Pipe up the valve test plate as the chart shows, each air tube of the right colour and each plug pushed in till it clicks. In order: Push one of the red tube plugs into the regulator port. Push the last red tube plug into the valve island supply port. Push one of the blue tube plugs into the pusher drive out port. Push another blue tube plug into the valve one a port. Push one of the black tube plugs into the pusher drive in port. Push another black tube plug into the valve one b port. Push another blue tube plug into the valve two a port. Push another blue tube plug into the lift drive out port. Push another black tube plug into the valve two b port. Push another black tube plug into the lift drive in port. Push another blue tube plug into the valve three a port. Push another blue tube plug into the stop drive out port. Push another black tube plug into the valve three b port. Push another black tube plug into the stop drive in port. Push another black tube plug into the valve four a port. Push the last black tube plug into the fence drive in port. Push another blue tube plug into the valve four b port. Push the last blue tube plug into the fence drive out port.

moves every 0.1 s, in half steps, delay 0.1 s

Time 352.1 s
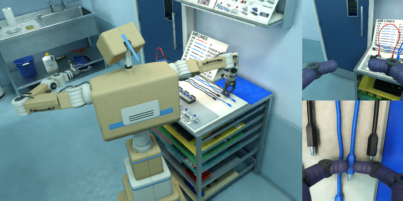C535 R606784643491599513584501554005t500487629i500508629e585689594 L374695637554508584584501446040t500529630i500472631e313686525

R518502500
R516502498t500503499i500497499
R512502497t500501500i500499500
Rt500499500i500501500
Rt500497500i500503500
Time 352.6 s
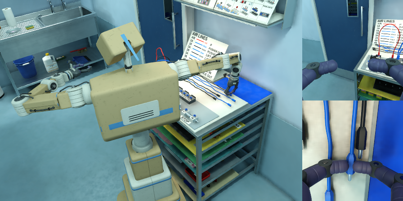C535 R610784643491599513584501554005t500487629i500508629e581692599 L374695637554508584584501446040t500529630i500472631e313686525

Rt500494500i500506500
Rt500493500i500510500
Rt500497500i500508501
hold
hold
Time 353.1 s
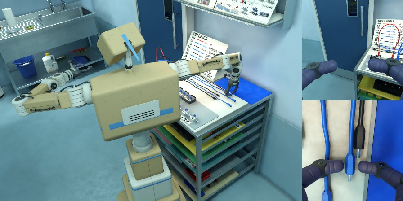C535 R610785643491599512584501554018t500480629i500515629e581693600 L374695637554509584584501446040t500529630i500472631e313686525

hold
hold
R497500497
R497504497
R498504498
R500502498
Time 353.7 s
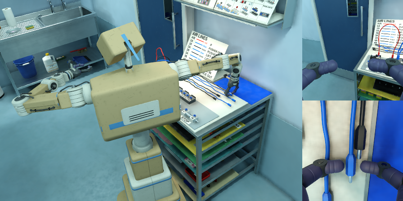C535 R610786643491599512584501554021t500481629i500518630e581693600 L374695637554508584584501446040t500529630i500472631e313686525

hold
Rt500501501
Rt500505501i500495501
hold
Rt500505500i500495500
Rt500504500i500494500
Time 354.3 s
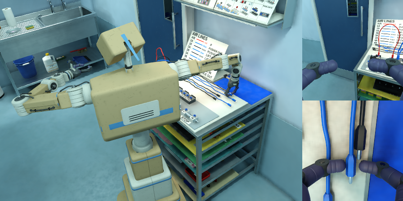C535 R610786643491599512584501554015t500484631i500515631e580694601 L374695637554508584584501446040t500529630i500472631e313686525

Ri500494500
Rt500501498i500497498
Rt500505496i500491494
Rt500505497i500492495
Rt500504498i500494497
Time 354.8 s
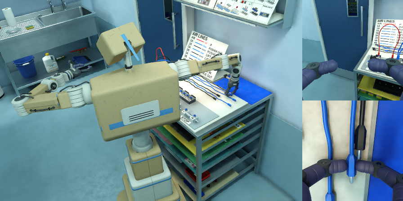C535 R610786643491599512584501554009t500485630i500511631e580694601 L374695637554508584584501446040t500529630i500472631e313686525

hold
hold
hold
R498488498
R496474499502500500500
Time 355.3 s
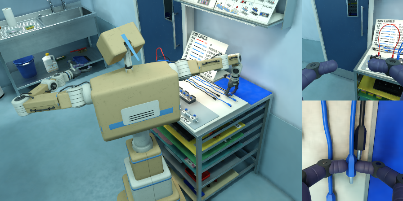C535 R610786643491599512584501554009t500486630i500511630e580694601 L374695637554508584584501446040t500529630i500472631e313686525

R490456500509498504500
R480436502517494511500t500504498i500494497
R457416510522490516500i500493497
R436402514525486519500
R421396516525482521500t500506498i500492496
